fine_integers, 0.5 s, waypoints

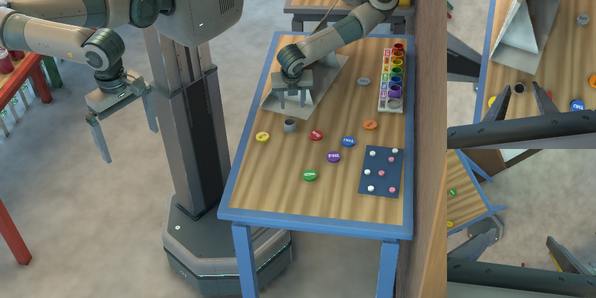R 410 -533 458, 0 0 -100, 0 -100 0, 128. L 309 126 115, -25 25 -94, 70 72 0, 54. Base. Camera 1394 -998 1356, -59 44 -67, 67 73 -11
41019,-53343,45799,-31397,-5,43,12800,30949,12594,11470,-10545,-25946,-1942,5370,0,0,0

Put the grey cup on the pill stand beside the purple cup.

41014,-53281,45841,-31405,-6,24,12800,30310,11422,2940,-11670,-25509,-2157,5369,-2,7,-5
